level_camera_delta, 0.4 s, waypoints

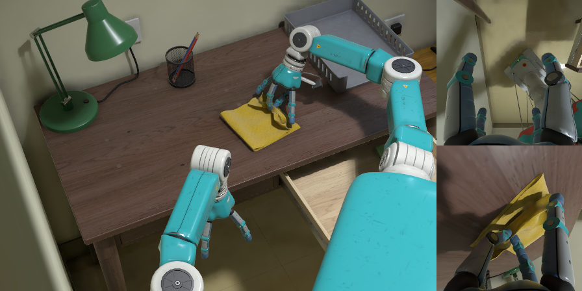R 78 1406 1506, -41 87 -28, -73 -49 -47, 0, tips 0 -4 124, 83 0 119, 0 9 126, -76 0 122. L -76 1293 991, 0 100 0, 37 0 93, 126, tips 0 73 123, 73 0 123, 0 -73 123, -73 0 123. Camera 2197, -4 72 69, 100 6 0

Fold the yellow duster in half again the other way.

R500500500500500500524t500484499i509500493m500511497r481500488 L500500500
